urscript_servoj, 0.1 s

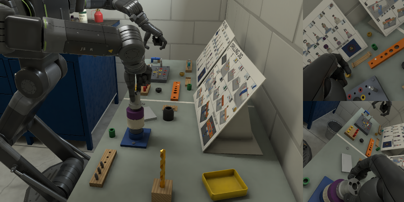R joints 101 61 -111 95 129 -61 -70, 433 -252 972, -1 -1 -100, -1 100 -1, 27, tips 15 26 124, 24 67 125, 6 69 125, -10 41 57, -21 41 52. L joints 76 71 -82 126 51 -68 62, 432 273 971, 0 -1 -100, -100 0 0, 33, tips 15 -14 108, 16 -80 109, 6 -44 74, -10 -41 66, -22 -40 60. Torso joints 327. Base. Camera 595 -978 1334, -13 88 -46, 99 14 -1
servoj([1.7632, 1.0598, -1.9303, 1.6594, 2.2507, -1.0680, -1.2201]) # right
rq_move(182) # right
set_thumb([0.015, 0.026, 0.124]) # right
set_index([0.024, 0.067, 0.125]) # right
set_middle([0.006, 0.069, 0.125]) # right
set_ring([-0.010, 0.041, 0.057]) # right
set_little([-0.021, 0.041, 0.052]) # right
servoj([1.3306, 1.2356, -1.4239, 2.2044, 0.8876, -1.1915, 1.0827]) # left
rq_move(169) # left
set_thumb([0.015, -0.014, 0.108]) # left
set_index([0.016, -0.080, 0.109]) # left
set_middle([0.006, -0.044, 0.074]) # left
set_ring([-0.010, -0.041, 0.066]) # left
set_little([-0.022, -0.040, 0.060]) # left
set_torso([0.327])
set_base([0.000, 0.000, 0.0000])

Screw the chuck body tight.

servoj([1.8951, 1.1578, -2.0755, 1.8544, 2.0293, -0.7786, -0.6913]) # right
rq_move(221) # right
set_thumb([0.017, 0.040, 0.121]) # right
set_index([0.023, 0.061, 0.124]) # right
set_middle([0.006, 0.061, 0.123]) # right
set_ring([-0.011, 0.042, 0.056]) # right
set_little([-0.021, 0.042, 0.051]) # right
servoj([1.3326, 1.2359, -1.4171, 2.2063, 0.8933, -1.1976, 1.0798]) # left
rq_move(168) # left
set_middle([0.006, -0.044, 0.075]) # left
set_ring([-0.010, -0.041, 0.065]) # left
set_little([-0.021, -0.040, 0.060]) # left
set_torso([0.325])
set_base([0.000, 0.000, 0.0001])
